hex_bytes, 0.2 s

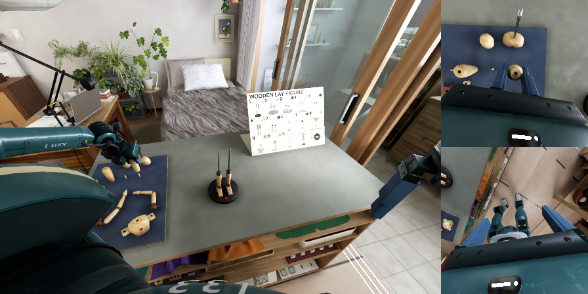R 268 208 99, 0 100 0, 85 0 -52, 110. L -347 470 502, 0 90 43, 100 1 -1, 28. Base. Head 31 38. Camera 571, 0 62 78, 100 0 0

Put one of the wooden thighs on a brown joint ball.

80080080080080080000088B901632800800800CCE800800800800800
